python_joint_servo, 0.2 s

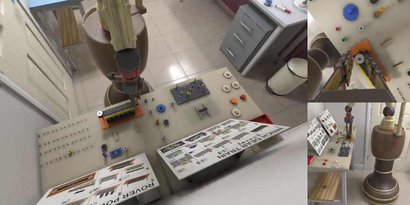R joints 19 7 40 105 0 28 -67, 458 -147 101, 0 0 -100, 74 -67 0, 32. Torso joints 250. Base. Camera 812 -298 774, -38 29 -88, 57 82 2
arm.servo_j([0.334, 0.116, 0.702, 1.834, 0.005, 0.488, -1.174])
arm.gripper.move(0.032)
torso.move(0.250)
base.move(0.000, 0.000, 0.000)

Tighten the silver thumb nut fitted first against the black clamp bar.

arm.servo_j([0.334, 0.115, 0.701, 1.834, 0.002, 0.491, -1.642])
